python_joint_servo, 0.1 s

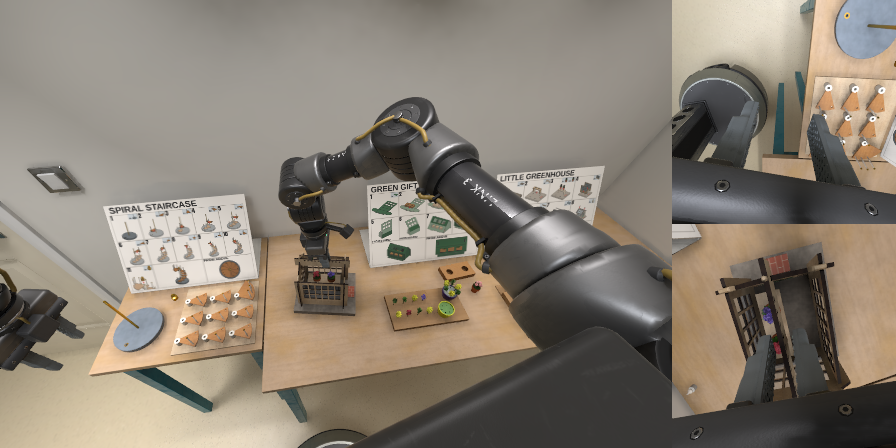R joints 93 6 -125 76 -67 12 94, 556 -156 193, -7 -16 -98, -92 40 0, 17. L joints 106 54 -116 114 -75 3 35, 460 382 295, 0 0 -100, 92 -38 0, 44. Torso joints 901. Base. Head -20 46. Camera 126 -28 799, 66 -24 -72, -35 -94 0
right.servo_j([1.630, 0.106, -2.176, 1.330, -1.175, 0.206, 1.637])
right.gripper.move(0.017)
left.servo_j([1.845, 0.948, -2.017, 1.984, -1.304, 0.059, 0.619])
left.gripper.move(0.044)
torso.move(0.901)
base.move(0.000, 0.000, 0.000)
head.move(-0.355, 0.797)

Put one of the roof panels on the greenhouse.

right.servo_j([1.646, 0.120, -2.166, 1.357, -1.182, 0.206, 1.645])
